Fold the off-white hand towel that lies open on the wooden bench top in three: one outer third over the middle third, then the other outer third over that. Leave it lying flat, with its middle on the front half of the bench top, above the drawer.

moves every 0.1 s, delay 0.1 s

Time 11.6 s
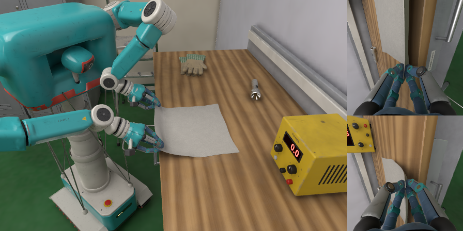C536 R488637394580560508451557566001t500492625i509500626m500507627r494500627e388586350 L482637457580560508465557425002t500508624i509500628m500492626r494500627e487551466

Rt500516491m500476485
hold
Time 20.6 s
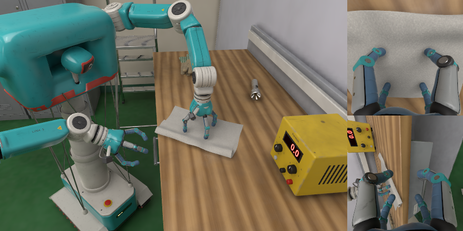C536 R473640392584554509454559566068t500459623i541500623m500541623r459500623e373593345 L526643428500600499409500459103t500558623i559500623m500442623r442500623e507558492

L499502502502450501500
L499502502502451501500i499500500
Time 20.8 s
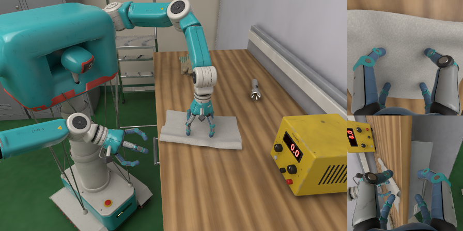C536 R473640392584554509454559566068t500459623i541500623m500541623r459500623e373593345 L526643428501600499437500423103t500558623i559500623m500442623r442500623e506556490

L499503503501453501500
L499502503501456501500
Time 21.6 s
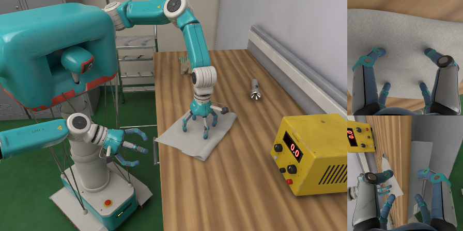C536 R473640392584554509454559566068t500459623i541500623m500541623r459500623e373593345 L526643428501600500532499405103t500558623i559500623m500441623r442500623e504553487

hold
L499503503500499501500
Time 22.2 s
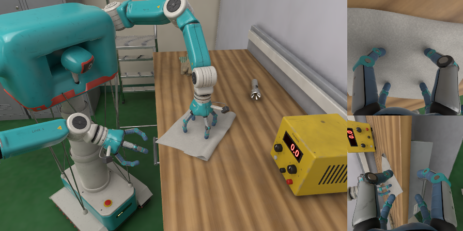C536 R473640392584554509454559566068t500459623i541500623m500541623r459500623e373593345 L526643428501600499534499406103t500558623i559500623m500441623r442500623e504552487

L492503503501494502500
L487503502500491502500
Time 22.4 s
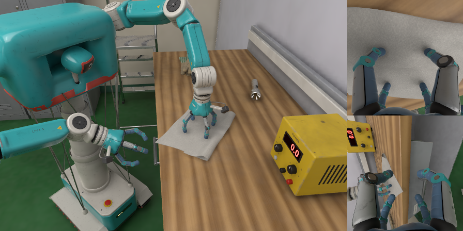C536 R473640392584554509454559566068t500459623i541500623m500541623r459500623e373593345 L526643428501600500537499407103t500558623i559500623m500441623r442500623e504552487

L483503502500488501500t500501501i497500501
L480503502501485501500i496500501
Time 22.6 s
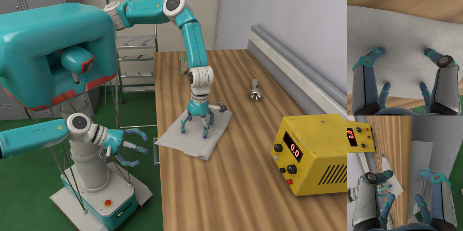C536 R473640392584554509454559566068t500459623i541500623m500541623r459500623e373593345 L522643428502600500546499411103t500558623i560500623m500441623r442500623e503550487

L477503501501482502500
L474503502500481502500i496500501
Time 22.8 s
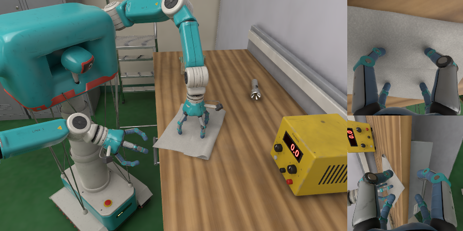C536 R473640392584554509454559566068t500459623i541500623m500541623r459500623e373593345 L518643428502600500557499418104t500559624i559500623m500441623r442500623e502547486

L474503502500481502500t500499500
L476503502501481502500e496496496
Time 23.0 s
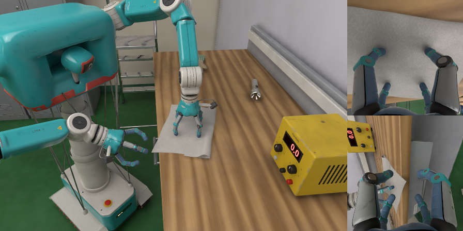C536 R473640392584554509454559566068t500459623i541500623m500541623r459500623e373593345 L513643428502600499568498427104t500559624i559500623m500441623r442500623e500545484

L478503502501483502500e497498496
L482503502500487502500i496500500
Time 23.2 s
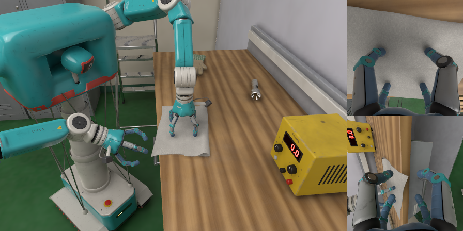C536 R473640392584554509454559566068t500459623i541500623m500541623r459500623e373593345 L508643428502600500577499436104t500559623i559500623m500441623r442500623e499543483

L486502502500491502500
L490502502500494501500t500498499
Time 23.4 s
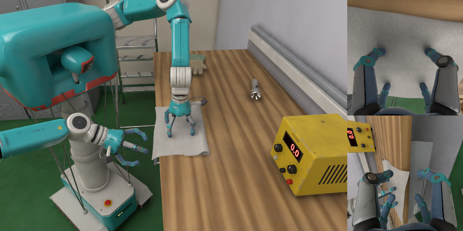C536 R473640392584554509454559566068t500459623i541500623m500541623r459500623e373593345 L506643428502600500581499441104t500559623i558500623m500441623r442500623e499542483

L493499502500496500500
L494490501501498498500e498493502
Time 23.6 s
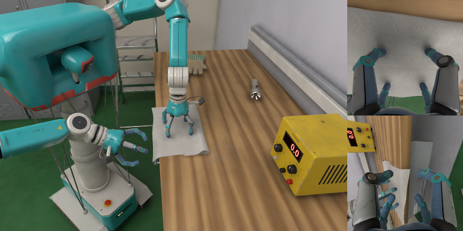C536 R473641392583554509454559566068t500459623i541500623m500541623r459500623e373593345 L504643428502600500583498444103t500558623i557500623m500441623r442500623e497541482

L495480501501500495500t500499500i497500500m500501500r501500500e497487504
L493479504501500492500i501500500e494483503
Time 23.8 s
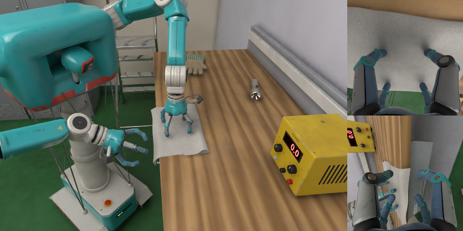C536 R473641392583554509454559566068t500459623i541500623m500541623r459500623e373593345 L504640428504600501583497444102t500557623i555500623m500442623r442500623e497540482

L488484508501501490500t500497501i499500500m500504500r503500500e491482500
L482489516501502487500i494500501m500505501r506500501e488480498
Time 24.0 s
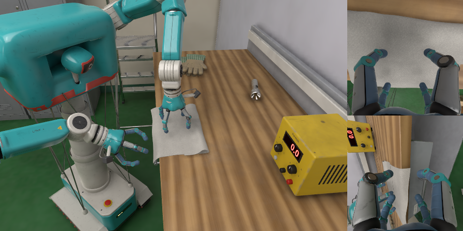C536 R473640392583554509454559566068t500459623i541500623m500541623r459500623e373593345 L501636430513599502582490444100t500556623i555500623m500443623r443500623e495534483

L477490523502502484500i497500500m500503500r503500500e484478496
L473492529502502483500t500497500i497500500m500504500r505500500e482480494
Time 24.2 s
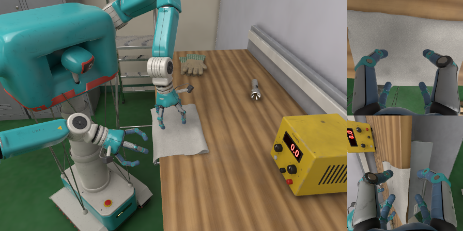C536 R473640392584554509454559566068t500459623i541500623m500541623r459500623e373593345 L497634434525597503579481442095t500554623i552500624m500446624r446500623e491529482

L471493532502502483500i496500500r504500500e478483489
R501500501 L471495530503502483500t500497500i496500500m500504500r505500500e473487481
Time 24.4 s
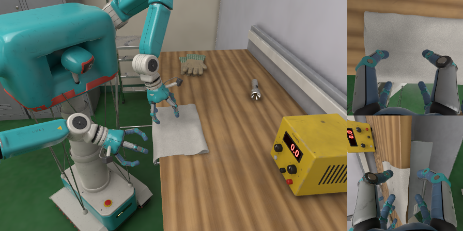C536 R473640392583554509454559566068t500459623i541500623m500541623r459500623e373593345 L490632441537593504575472440092t500553623i551500623m500448623r448500623e487525480

R502501501 L472498527503502483500t500493500i496500500m500508500r505500500e467493474
R503503501 L475504524503502485500t500491500i496500500m500504500r505500500e465502470
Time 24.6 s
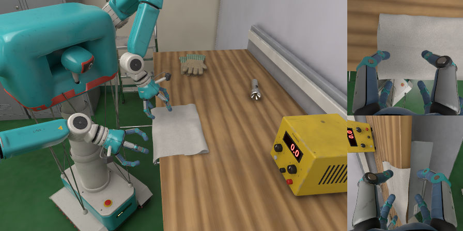C536 R474641392584554509454559566068t500459623i541500623m500541623r459500623e373593346 L484632447549587505570464438086t500550623i548500623m500451623r451500623e480523474

R503504501 L478509522502501487500t500498500i495500500m500504500r505500500e471511471
R502502501 L486506514501501492500t500500499m500504500r504500500e496516486
